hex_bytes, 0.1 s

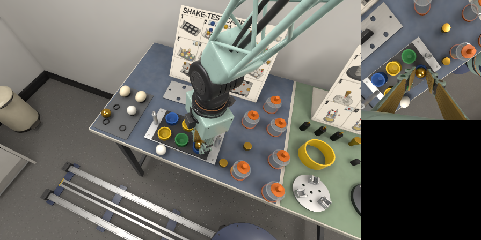R 72 627 281, 0 100 0, 38 0 -92, 38. Base. Camera 680, 0 86 52, 100 0 0

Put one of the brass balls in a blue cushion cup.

800800800800800800B4A800800800
